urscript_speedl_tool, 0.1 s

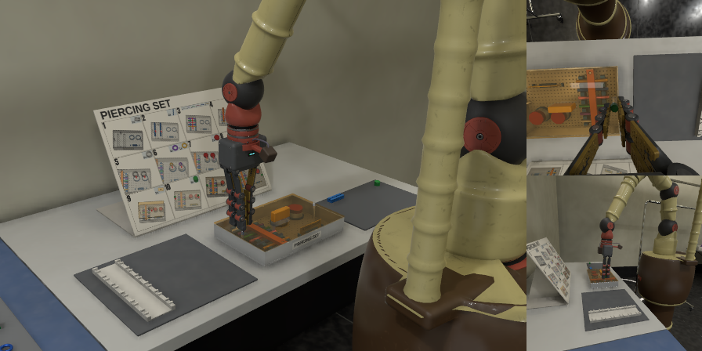R -35 528 1071, 0 100 0, -74 0 -67, 14. Base. Camera 605, 1 37 93, 100 -2 0

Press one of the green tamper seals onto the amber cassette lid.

speedl(in_tool([0.002, -0.011, -0.002, 0.00, 0.00, 0.00]), a=5)
rq_move(240)
set_base([0.000, 0.000, 0.00])
